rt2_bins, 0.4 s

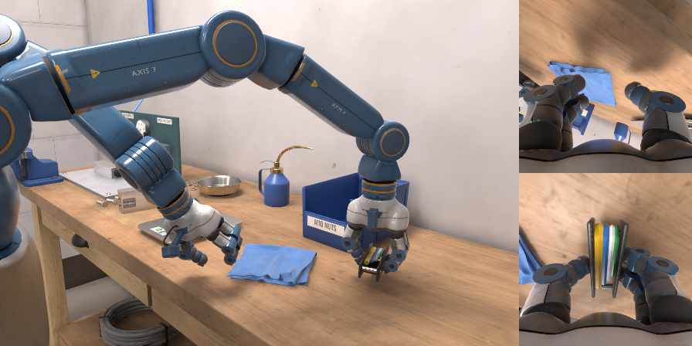R 265 -724 55, 0 0 -100, -41 -91 0, 30, tips 0 -27 115, 15 25 117, -15 26 118. L 260 -426 59, 30 -46 -84, 33 87 -36, 47, tips 0 36 116, 15 -33 117, -15 -34 117. Camera -481 -541 385, 97 4 -23, 4 -100 0

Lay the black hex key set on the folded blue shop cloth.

0 129 155 132 128 128 72 222 128 128 128 128 128 128 128 128 128 128 128 128 128 128 128 152 128 128 128 128 128 128 128 128 128
